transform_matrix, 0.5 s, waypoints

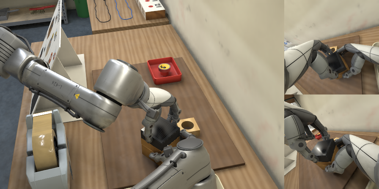R 574 108 48, -36 79 -50, 91 41 0, 66, tips 12 10 134, 25 92 135, 7 92 136, -11 93 131. L 572 117 100, 1 0 -100, -89 -45 -1, 66, tips 12 -8 134, 26 -90 135, 7 -90 135, -11 -47 60. Base. Camera 341 -431 668, 25 75 -61, 93 -35 -5
right matrix: -0.203 0.911 -0.359 0.574 0.454 0.412 0.790 0.108 0.868 -0.002 -0.497 0.048; gripper: 0.066; thumb: 0.012 0.010 0.134; index: 0.025 0.092 0.135; middle: 0.007 0.092 0.136; ring: -0.011 0.093 0.131
left matrix: 0.446 -0.895 0.010 0.572 -0.895 -0.446 0.002 0.117 0.003 -0.010 -1.000 0.100; gripper: 0.066; thumb: 0.012 -0.008 0.134; index: 0.026 -0.090 0.135; middle: 0.007 -0.090 0.135; ring: -0.011 -0.047 0.060
base: 0.000 0.000 0.000

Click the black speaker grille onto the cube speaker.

right matrix: -0.205 0.911 -0.358 0.573 0.453 0.412 0.790 0.107 0.867 0.000 -0.498 0.047; gripper: 0.051; thumb: 0.016 0.053 0.124; index: 0.024 0.066 0.131; middle: 0.006 0.078 0.133; ring: -0.010 0.086 0.131
left matrix: 0.448 -0.894 0.012 0.571 -0.894 -0.448 0.003 0.118 0.003 -0.012 -1.000 0.094; gripper: 0.051; thumb: 0.014 -0.046 0.128; index: 0.025 -0.072 0.133; middle: 0.006 -0.074 0.131
